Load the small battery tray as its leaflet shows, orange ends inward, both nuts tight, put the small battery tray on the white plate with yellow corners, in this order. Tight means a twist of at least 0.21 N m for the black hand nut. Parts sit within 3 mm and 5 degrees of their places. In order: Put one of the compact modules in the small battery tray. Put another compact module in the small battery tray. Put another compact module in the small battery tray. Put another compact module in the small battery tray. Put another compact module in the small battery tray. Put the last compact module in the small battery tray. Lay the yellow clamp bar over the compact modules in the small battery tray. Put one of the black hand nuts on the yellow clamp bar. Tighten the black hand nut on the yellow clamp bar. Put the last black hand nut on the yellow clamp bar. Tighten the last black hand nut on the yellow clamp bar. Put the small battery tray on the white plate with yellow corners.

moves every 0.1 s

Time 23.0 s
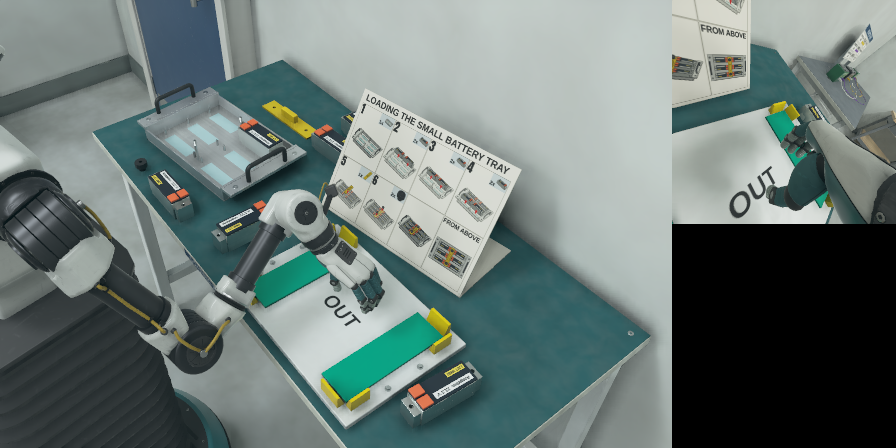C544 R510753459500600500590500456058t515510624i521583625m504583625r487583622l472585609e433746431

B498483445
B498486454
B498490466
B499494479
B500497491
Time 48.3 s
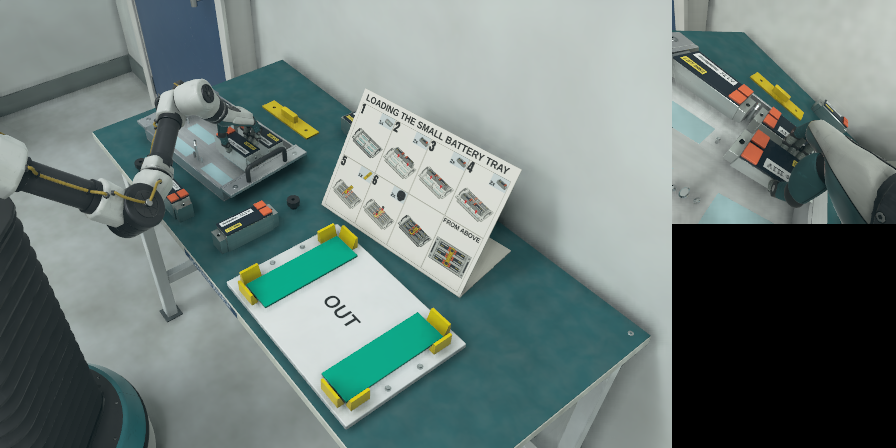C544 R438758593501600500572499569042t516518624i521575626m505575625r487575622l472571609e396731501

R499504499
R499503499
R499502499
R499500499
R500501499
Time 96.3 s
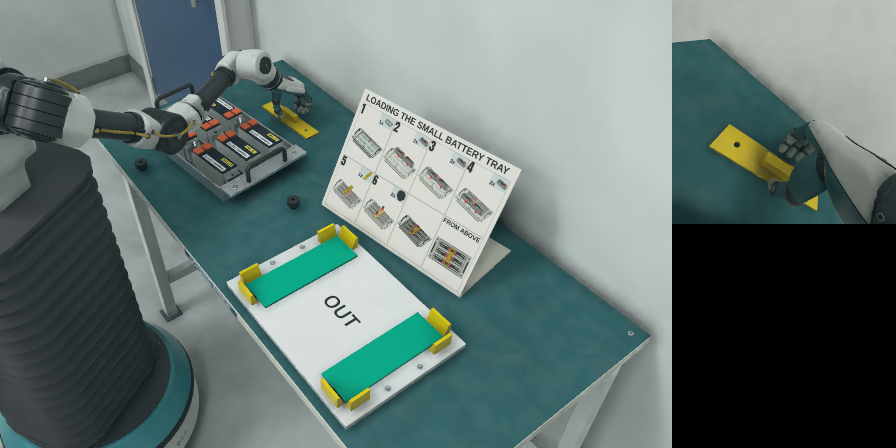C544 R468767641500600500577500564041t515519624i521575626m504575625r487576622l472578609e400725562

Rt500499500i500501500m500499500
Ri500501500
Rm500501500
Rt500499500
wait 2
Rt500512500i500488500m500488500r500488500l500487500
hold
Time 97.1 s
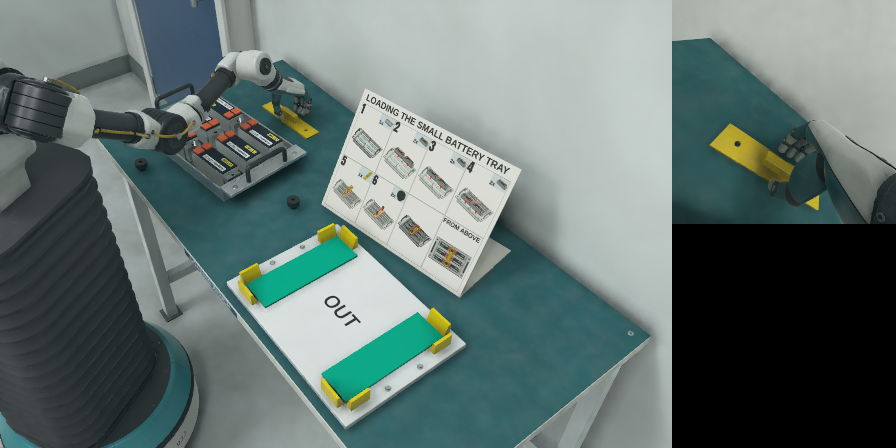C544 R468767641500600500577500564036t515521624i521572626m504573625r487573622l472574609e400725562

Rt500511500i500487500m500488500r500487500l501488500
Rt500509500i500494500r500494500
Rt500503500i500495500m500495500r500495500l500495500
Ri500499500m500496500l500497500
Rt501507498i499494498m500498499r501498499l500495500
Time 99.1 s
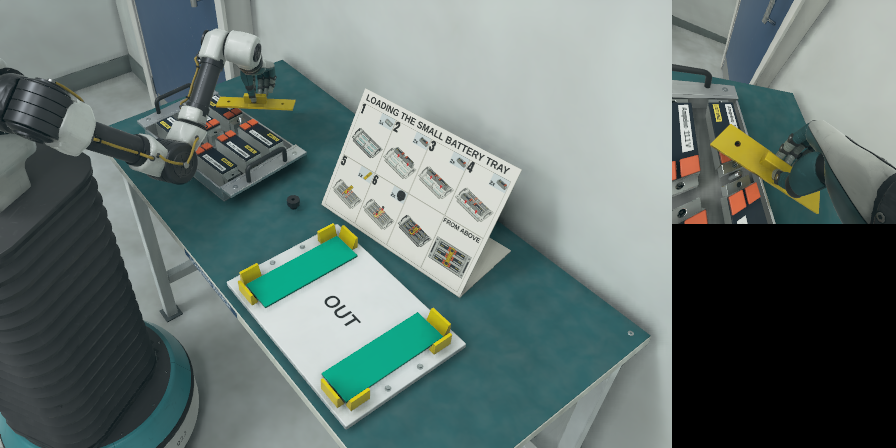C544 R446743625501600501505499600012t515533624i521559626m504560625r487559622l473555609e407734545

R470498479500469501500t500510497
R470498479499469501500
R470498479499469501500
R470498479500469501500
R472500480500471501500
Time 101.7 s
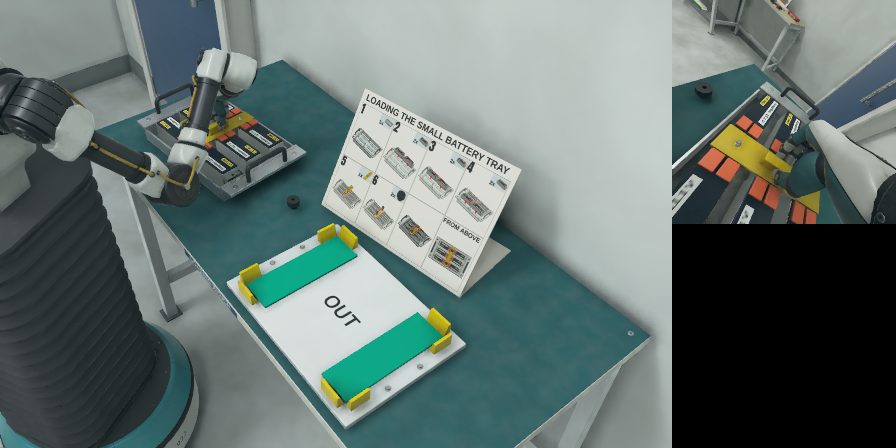C544 R423754609498600500429498571012t515533624i521559626m504560625r487559622l473555609e409739531

R498504500
R499504499
R499503499
Rt499509498
R499501499
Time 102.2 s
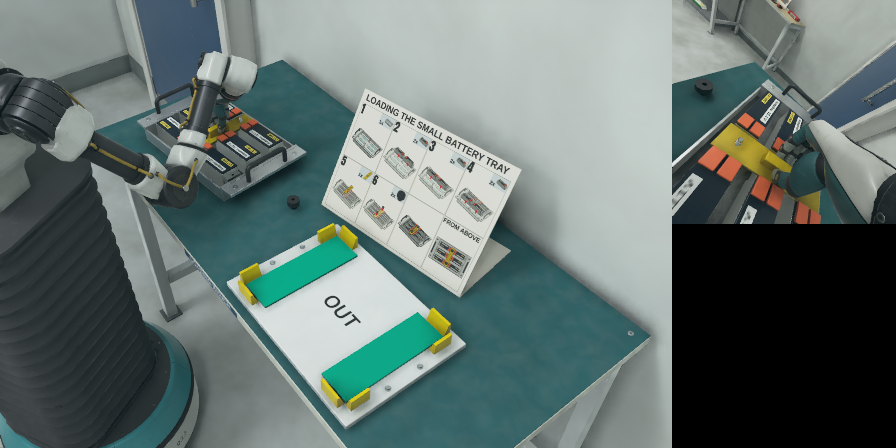C544 R423756609498600501429498571012t515533624i521559626m504560625r487559622l473555609e408740531

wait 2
Rt499506498i500495498m500499499
R499499499t500502500i500499500m500499500r500499500
R500495499t500499500i500501500m500501500r500501500l500501500
R501491497t500497500i500503500m500504500r500504500l500504500
R504483493500499500500t500495500i500506500m500506500r500507500l500506500
R509478487500498500500t500494500i500510499m500507500r500508500l500510500
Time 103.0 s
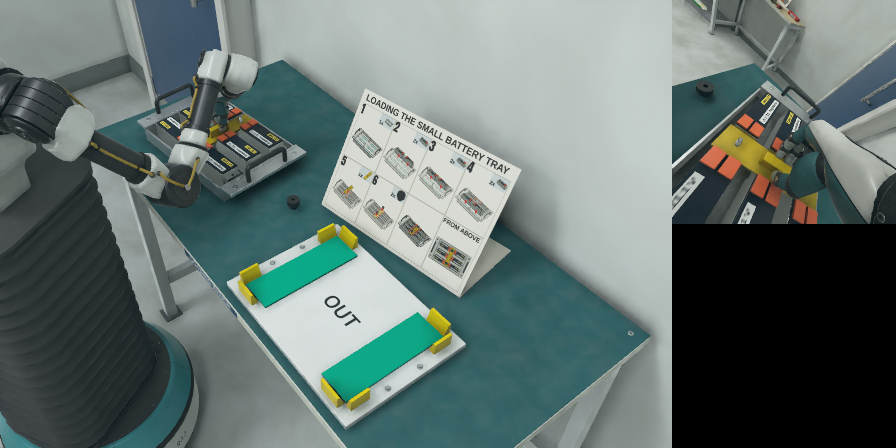C544 R424753608498600500429498570020t515529625i522564626m504564625r487563622l473559609e410738530

R519477477500496500500t500496500i499507499
R527480468500494500500i499503500l500508500
R533484461500493500500i500499500
R535489458500492500500i500498500
R537494456500492500500
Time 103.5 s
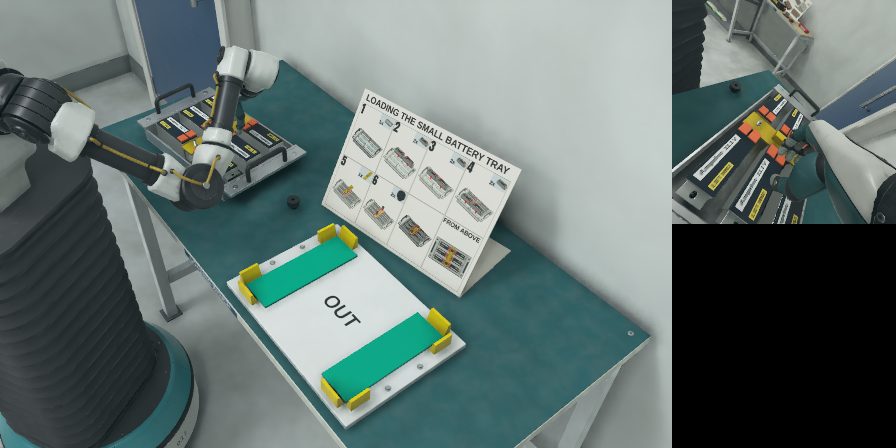C544 R436745594498600500423498564028t515525625i521569626m504568625r487569622l473569609e428725513

R537496457500492499500t500501500i500499500
R537498456499492499500
R536498457499492500500
R537500456500492500500
R537502457500492499500
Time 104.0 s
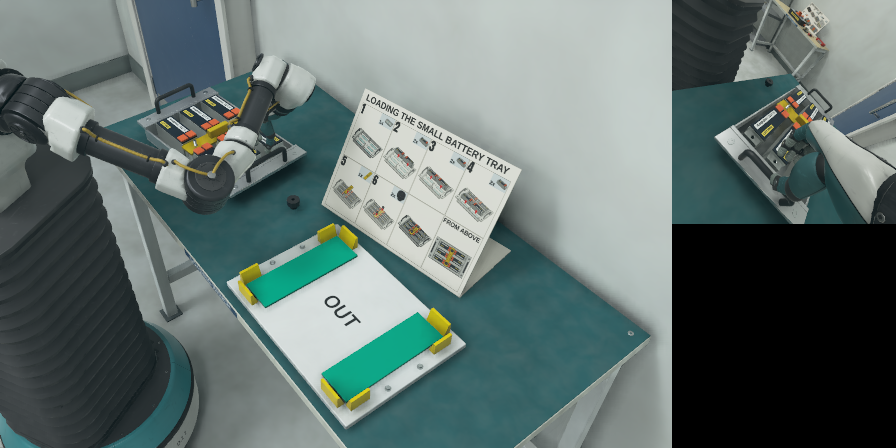C544 R457744570499600500414499551027t515526625i521568626m504568625r487569622l473570609e438707495

R537508457500492499500
R533513460499493499500
R527520467499494500500
R520525475499495500500
R510525486
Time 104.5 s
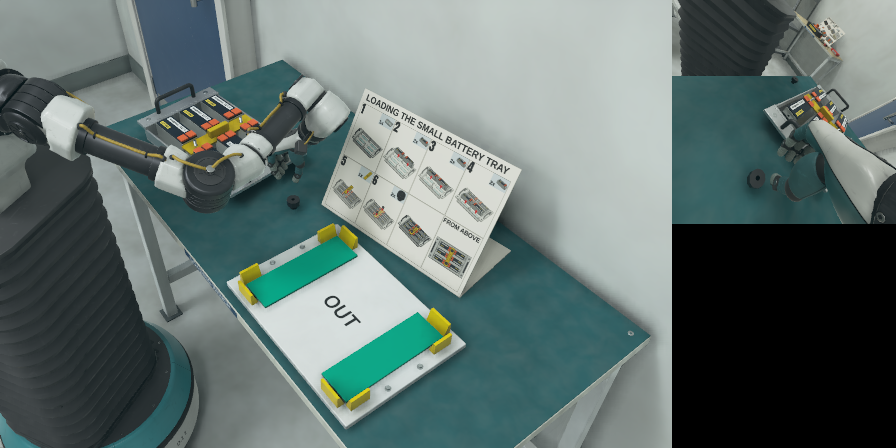C544 R473753552499600500409499541027t515526625i521568626m504568625r487569622l473570609e439703492

R504520493
R500512498
R499506500500500499500
hold
hold
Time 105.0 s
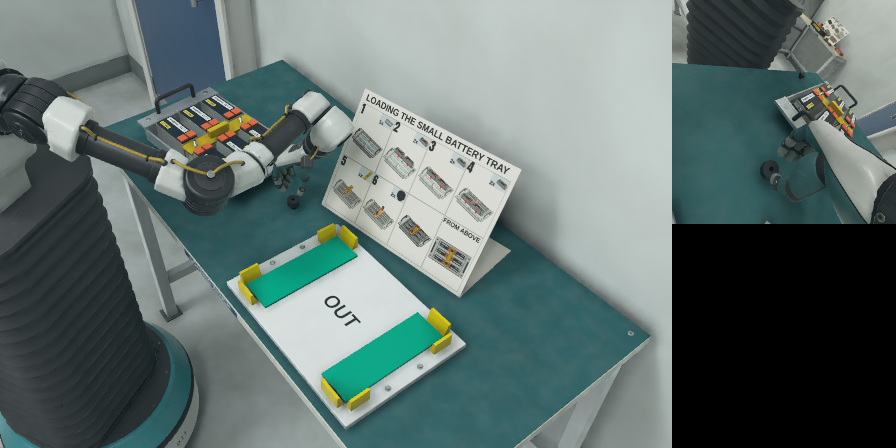C544 R475760550500600500408500540027t515526625i521568626m504568625r487569622l473570609e438707493

hold
Rt500499500i500502500m500499500
Rt500491501i499511502m501491494r500495497l500499500
Rt500477502i497524502m501478477r501481485l502487495
Rt500471500i495530499m502478462r503471464l506472480
Rt500472496i497523496m500489462r503479455l506472462
Rt500483496i498514496m501496478r501493464l503486462
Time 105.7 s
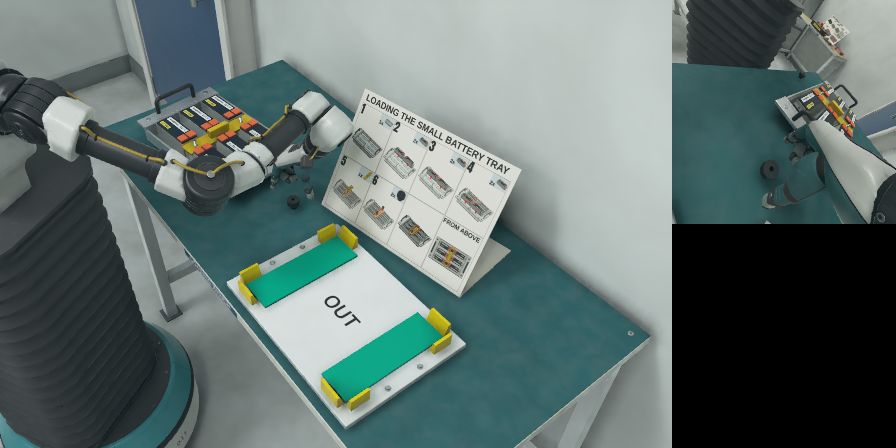C544 R475760550500600500408500540055t515500626i518597627m505544593r489542594l477546595e438707493

Ri498506498m501500489r500500485
Rm501500494r500502495l500500491
Rr500501497l501500498
Rm500500499r500500498l500500498
Rr500500498l500500498
Rr500500499l500500498
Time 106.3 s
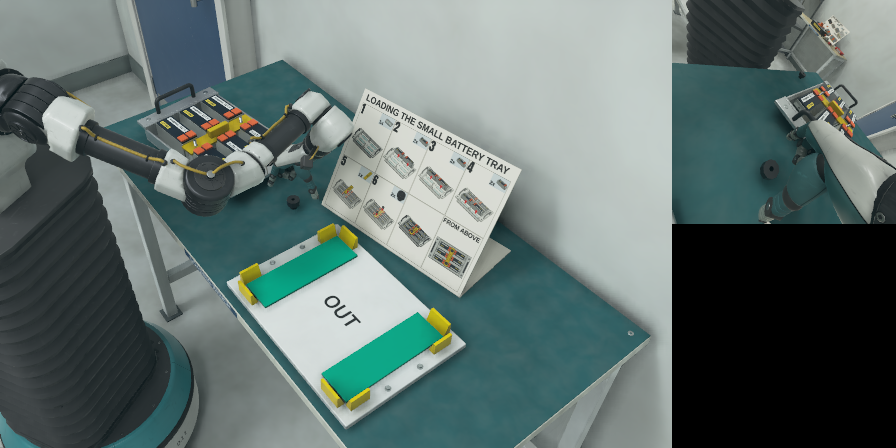C544 R475760550500600500408500540072t515488623i515605624m506544574r490540566l479539562e438707493

R498499499t500516502i500490502l500500498
R498501499500499499500t500517502i500488502
R498503499t500515501i500486501
R498507499t500511500i500490500
R498510499t500510500i500491500
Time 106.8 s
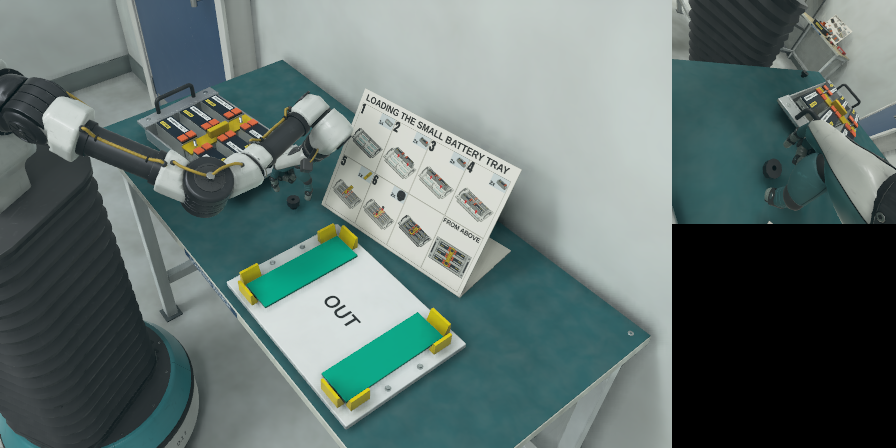C544 R474762550500600500408501539042t515509625i515587626m506544574r490540566l478539560e437708493

R498512500t500505500i500491500
R498512500t500504500i500498500
R499509500i500497500
R499505500t500504499i500496499m500500499l500500499
R499502500t500501500i500498500m500499500
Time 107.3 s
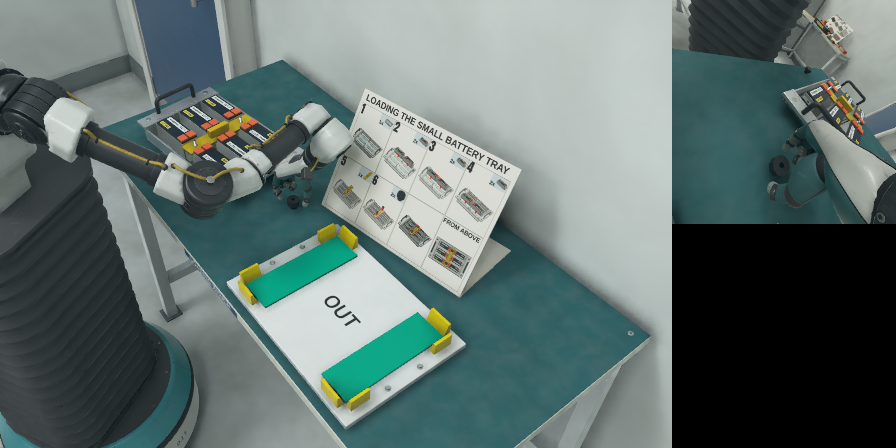C544 R474768550500600500408500539031t515515624i515579625m506544574r490540566l478539560e436712495

R498500499t500507499i500494499m500500499
Rt500499500i500501500m500500501
Ri500501500
hold
hold
Rt500505500i500495500m500500499
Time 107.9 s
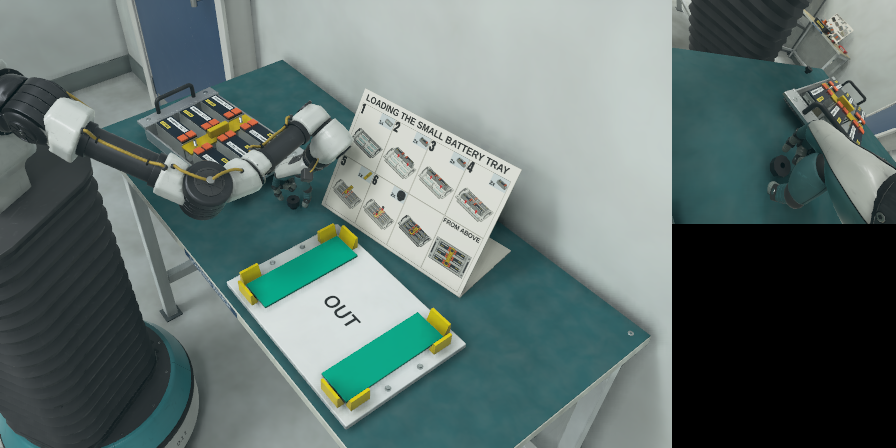C544 R474768549500600500408501539031t515515624i515579625m506543575r490540566l478539559e436712495

Rt500512500i500488500
Rt500512500i500488500
Rt500507500i500495500
Rt501506499i501492498r500500499
Rt502516495i503482494m500500497r500500497l501501498
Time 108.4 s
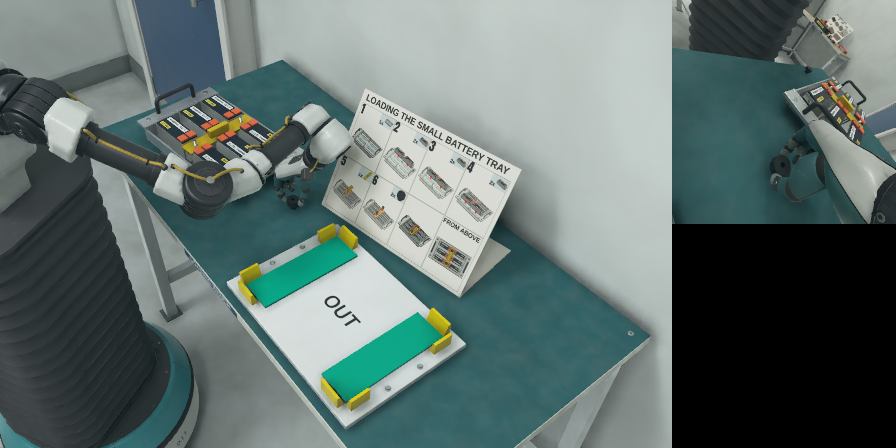C544 R474768549500600500408501539014t515526624i515567625m506543574r490540565l478539559e436712495

Rt502527490i504472489
Rt502528490i504473489m500500497r500500497l501501497
Rt502528490i505472489m500500497r500500497
R498495500m500500497r500500497l500500498
R498490501t503526490m500500497r500500497l500500498
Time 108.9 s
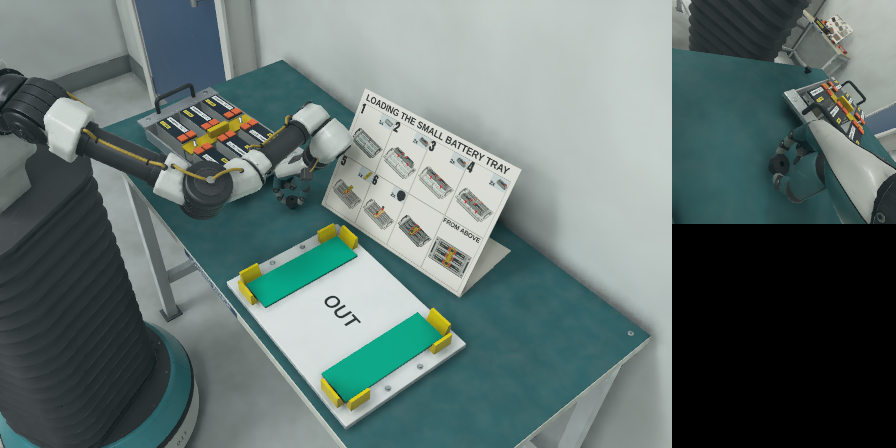C544 R474768550500600500408500539011t512528624i523565625m506544569r490540561l479540555e436712495

R499480502500501500500t506526490i496474489m500500497l500500498
R499470503500503500500t510526491i495474489m500500497r500501497l500501498
R499460510500506500500
R500454519500510500500t507525492i504477492m500501497l500501498
R501454531501515500500t502522493i503480494r500501498
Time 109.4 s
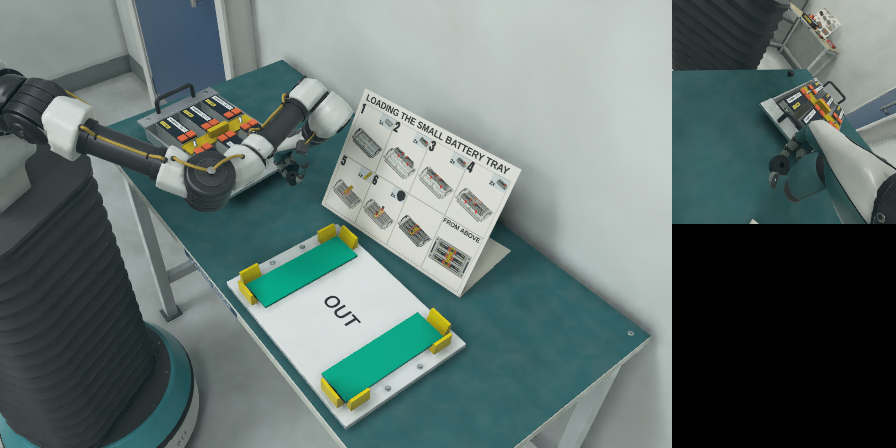C544 R475750555500600499413501549013t519527624i515565625m506544564r490541557l478541552e439705494

R501461540501519500500t500520494i503482494l500501498
R501470547500523500500t499517495i503483495m500501499r499501499
R501477553500526500500t498515496i502484495r499502499
R501485555500528500500
R502491556501528500500r500501500
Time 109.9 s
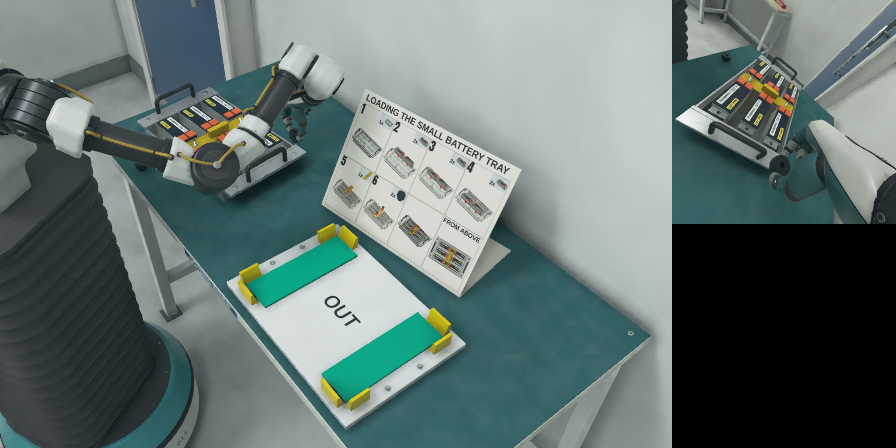C544 R476738581500600499441500581014t517527624i515566625m506545562r490543555l478542550e438709508

R502498556501528499500t500517495i503484495
R501505553501527499500
R500514539500520499500
R500521523500512499500t500518494i503482494
R500516509t500519494i503481494
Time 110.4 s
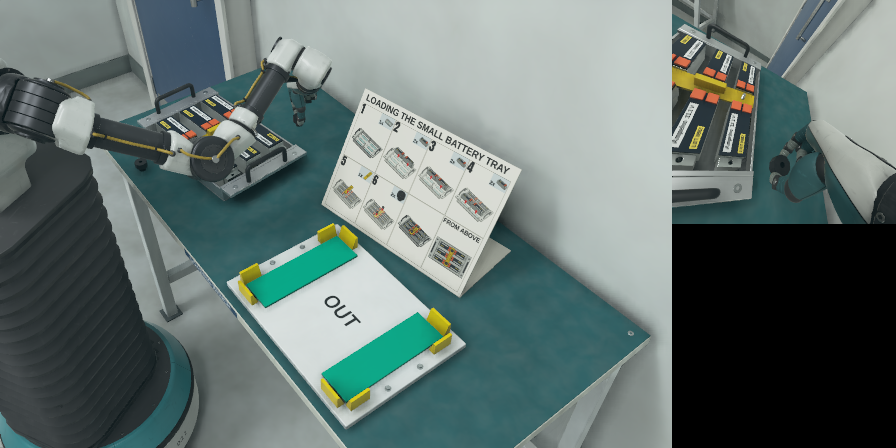C544 R478744601499600500472500596014t517527624i516566625m506545562r490543556l478542551e432717526

Rt500520494
R499499499i502480493
R498499499
Ri503480493
B497502503
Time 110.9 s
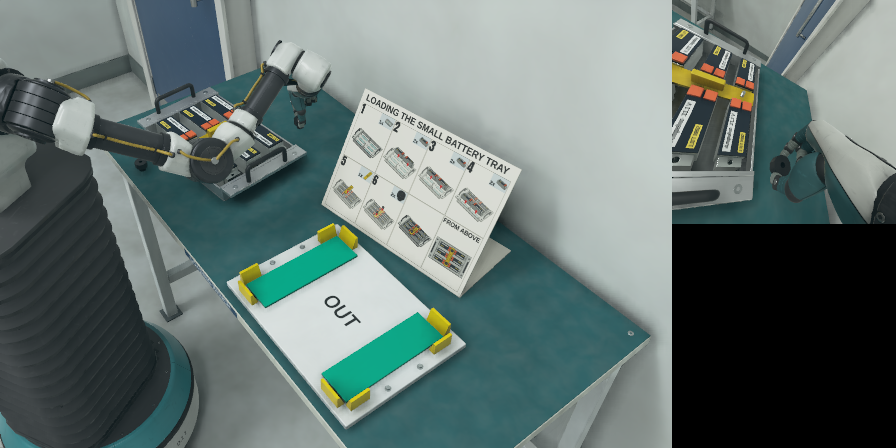C544 R478745601500600500472500596013t516527624i515566625m506545562r490543556l478542551e431718526

B489509511
B476518523
B465525534
B458529540
R497496497500501499500 B459529539
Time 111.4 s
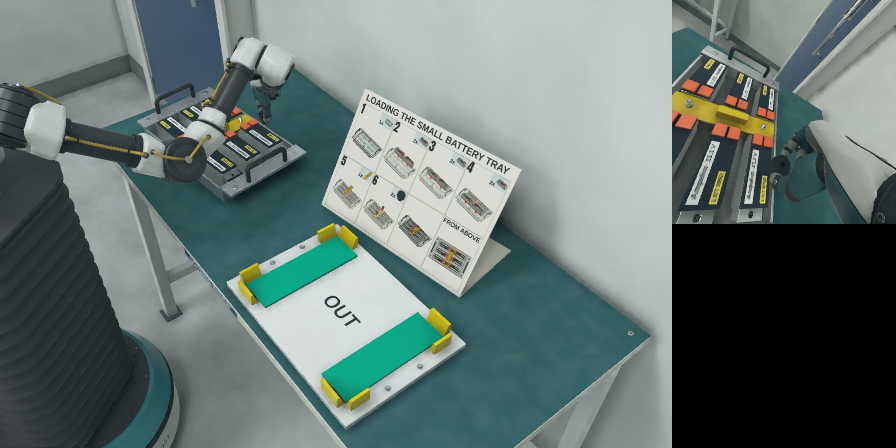C544 R451745607501600500462500592013t516527624i515566625m506545562r490543556l478542551e416718526

R502500500500501500500 B464526535
B475518525
B488509512
hold
hold
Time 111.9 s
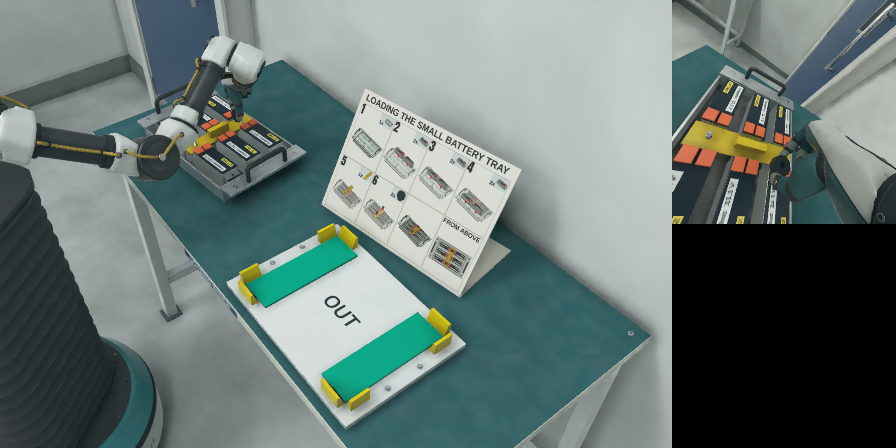C544 R438745609500600500457500590013t516527624i515566625m506545562r490543556l478542551e403718528

hold
hold
R495495497
hold
hold
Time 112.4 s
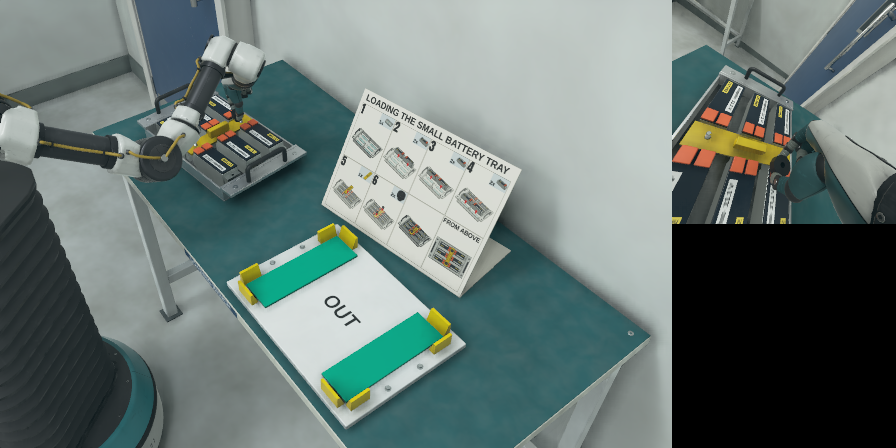C544 R437745609500600500457500590013t516527624i515566625m506545562r490543556l478542551e404718527

hold
hold
hold
R498497505500503500500t500519494
R498498511501506499500
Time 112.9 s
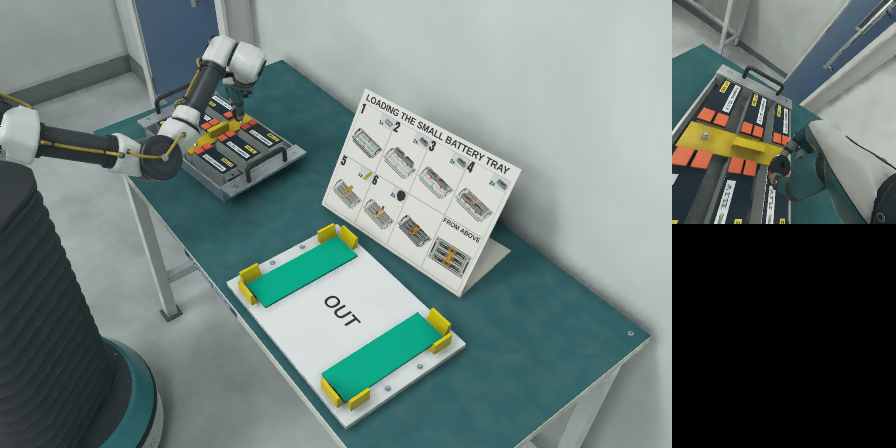C544 R437745611500600500459500591013t515527624i515566625m506545562r490543556l478542551e403718528

R497498515501508499500
R497498514501508499500
R497498514501508499500
R498500514500508499500
R497501513500507499500
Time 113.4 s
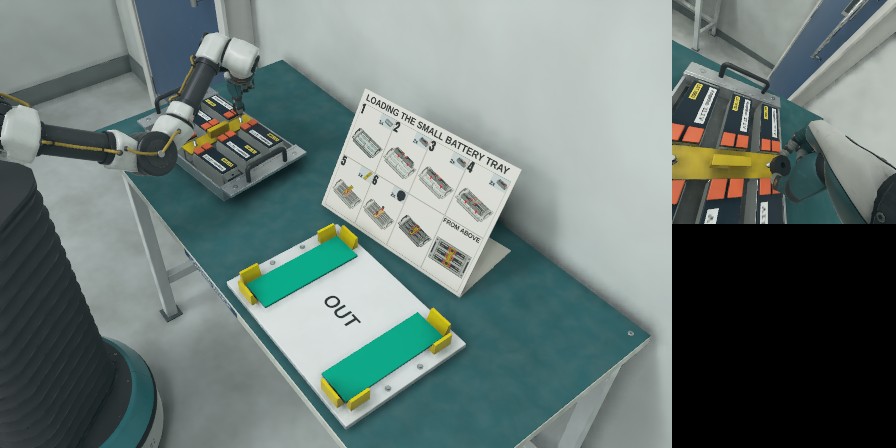C544 R437746618501600501472500596013t515527624i515566625m506545562r490543556l478542551e399719534

R497501512501506499500
R498502507501504499500
R499502503
R499501501500501499500
hold
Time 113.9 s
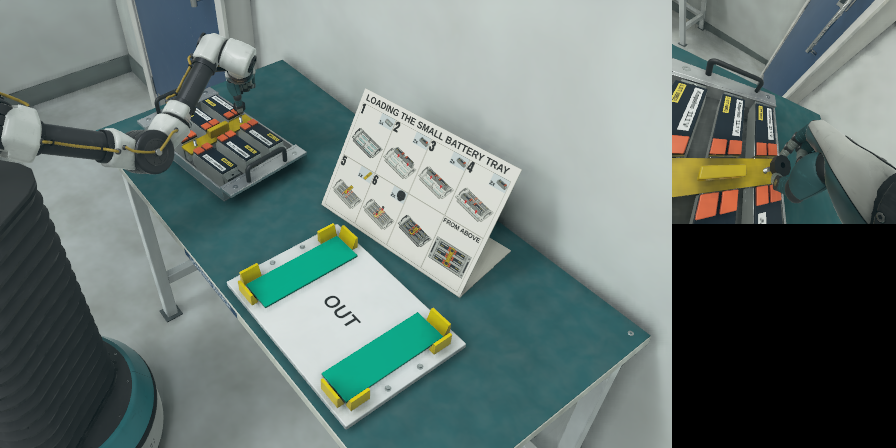C544 R437747621503600501477500597013t515527624i515566625m506545562r490543556l478542551e397720537

hold
hold
hold
R498500499501500500500
R497502500
R498503499
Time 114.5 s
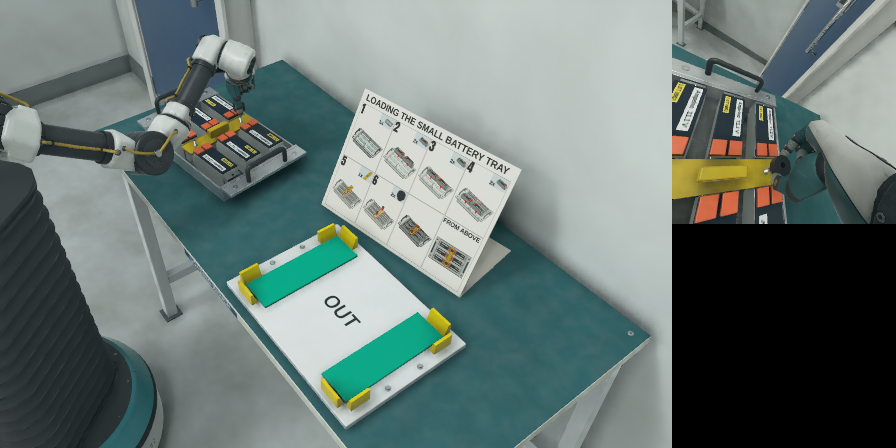C544 R436748622503600502477499597013t515527624i515566625m506545562r490543556l478542551e396721537

R498503499
R499504499
R499504500
R499504499
R498503499
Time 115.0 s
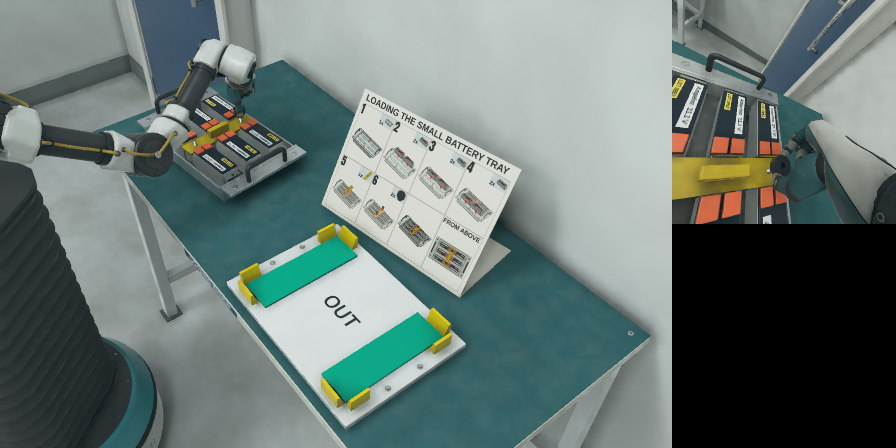C544 R436751622503600502477499597013t515527624i515566625m506545562r490543556l478542551e396722536

R498503499
R499504499
R499504499
R499504499t502520494
hold
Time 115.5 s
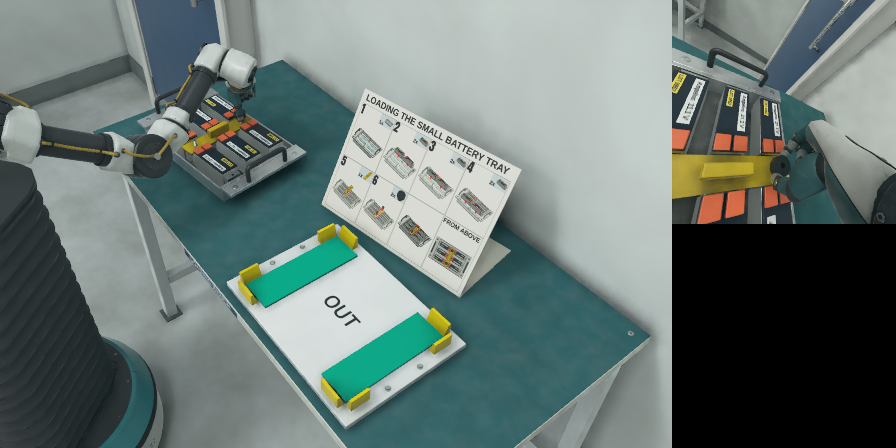C544 R436754622503600502477499597014t515527624i516565625m506545562r490543556l478542551e395722536

hold
R499498499
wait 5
Rt501512497i502489497
R499498498499500500500t500501500i500499500
R499497497t500498500i500502500
R499497496498500500500t500496500i500503500
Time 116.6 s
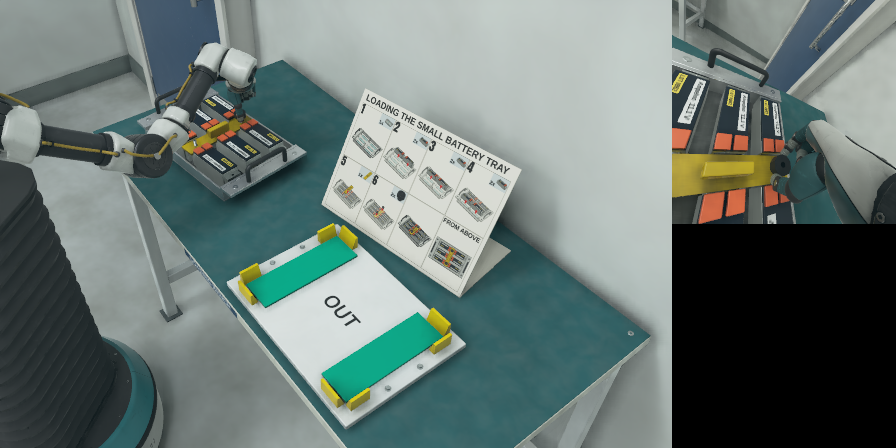C544 R436754621503600501477500597017t515525624i515569625m506545562r490543556l478542551e396722536

R500496493497500500500t500491500i500508500m500499502r500499502l500499501
R501495491496500500500t500480500i500521499m500498507r500498504l500498504
R502495489495500500500t500471500i500535497m500498507r500497505l501497504
R502495489494500499500t501472499i501532496m500499507r500499506l501499505
R502496489494500499500t500483499i500515498m500500505r500499504
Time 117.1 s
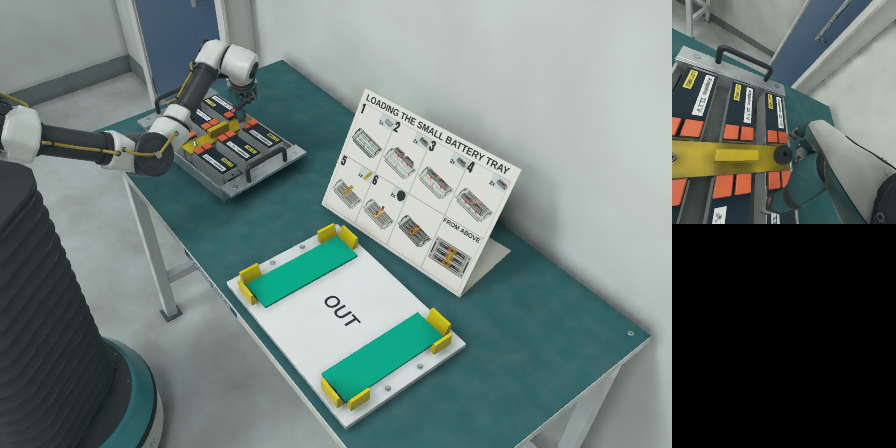C544 R438753616503600493478508597069t515492624i516609623m506543571r490541562l478539556e397721536

R501497489494500500500t500493498i500501500r500500504l500500503
R501498488494500500500i500497501m500501502
R502499490495500500500i500498501r500500502l500500502
R507499492
R513499493l501500501
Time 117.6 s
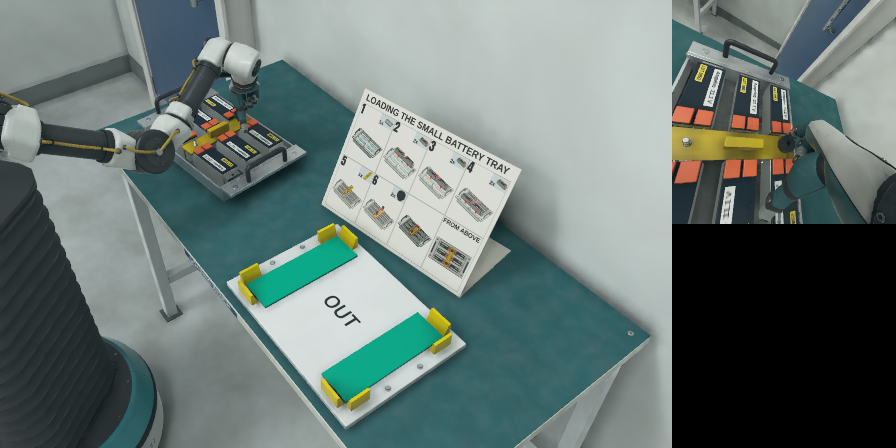C544 R440753612503599486477515596074t515488622i517610622m506544574r490540566l478539559e397720537

R514499489i499495502
R511499484499501499500
R503499479i499490504
R495499479i501489505
R486499484t500500501i504489505
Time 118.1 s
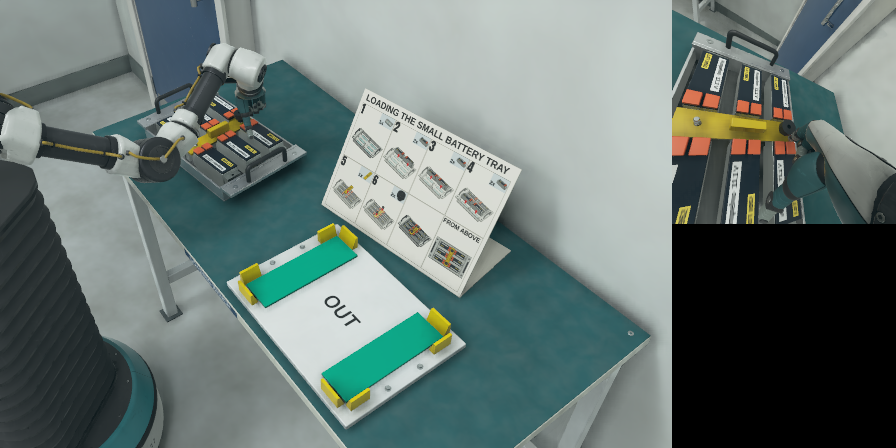C544 R443753604503599485479516597070t515488622i512602625m506544574r490540566l479539559e401720530

R481499492i504495502
R481498501i502502499
R484499507i500505498
R489499513i500506498
R495498516i499509498
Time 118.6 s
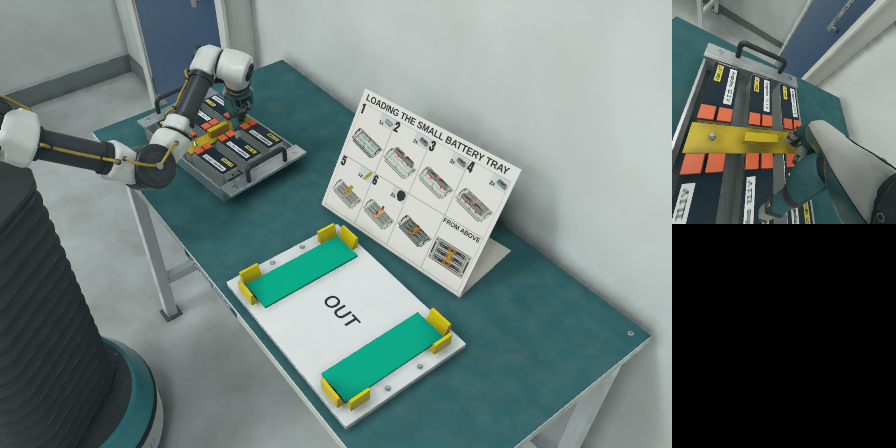C544 R436753606503599484478516596068t515488623i517598626m506544574r490540566l479539559e399724528

R503498517i498511497
R510497515i497510496
R516497508
R518497500i496502498
R517498491
